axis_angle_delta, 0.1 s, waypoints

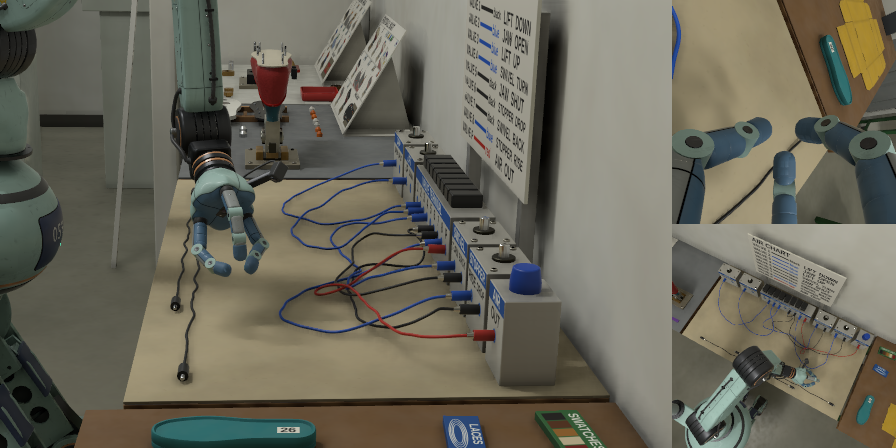R 369 -333 881, 22 -81 -54, -78 -48 40, 22, tips 0 -19 147, 16 9 147, -16 10 147. Base. Camera 401 -1763 1344, 7 96 -28, 100 -6 2

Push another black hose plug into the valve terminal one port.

position: -1.6 -3.9 -0.3; rotation: -0.20 0.07 -0.98 0.5; thumb: 0.0 0.1 0.0; index: 0.0 0.0 0.0; middle: 0.0 0.0 0.0
base: 0.0 -0.1 0.0
